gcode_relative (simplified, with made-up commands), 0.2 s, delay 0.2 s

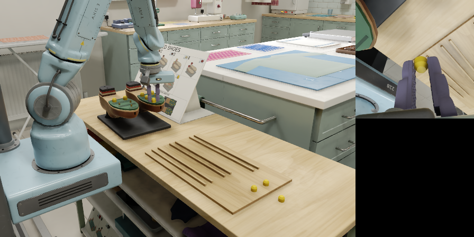R 390 57 916, 0 0 -100, 87 -49 0, 14. Base. Camera -160 -842 1258, 55 75 -37, 80 -59 -1

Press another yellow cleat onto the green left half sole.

G91 G1 X-10.0 Y38.8 Z-3.8 A0.0 B0.0 C0.0 S0.0
